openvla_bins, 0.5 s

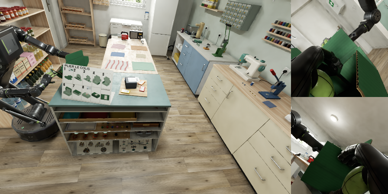R -870 -186 1279, 19 -22 96, 23 -94 -26, 76, tips 15 1 125, 21 92 125, 4 92 125, -13 92 121, -28 94 108. L -827 -233 1374, -22 97 3, 25 3 97, 76, tips 14 17 120, 21 -73 126, 4 -75 126, -14 -74 122, -29 -90 109. Base. Camera 1701, 12 -77 -63

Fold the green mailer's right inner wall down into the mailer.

128 128 128 128 128 128 200 128 128 128 128 128 128 128 128 128 128 128 129 128 128 128 128 128 128 128 128 128 255 127 132 123 128 119 128 128 120 128 129 119 129 128 128 128 128 128 128
